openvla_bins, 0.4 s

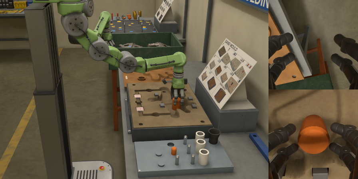R 250 62 1720, 1 90 44, -8 -44 90, 53, tips 18 -34 146, 18 35 146, -18 35 146, -18 -34 146. L -209 -286 2198, 0 90 43, -97 -11 22, 63, tips 18 39 147, 18 -39 147, -18 -39 147, -18 39 147. Base. Camera 891, 0 -90 -43

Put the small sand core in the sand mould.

125 106 89 128 127 127 107 128 128 128 128 127 128 128 128 128 128 128 128 128 128 128 128 128 128 127 128 128 128 128 128 128 128 128 128 128 128 128 128 128 128
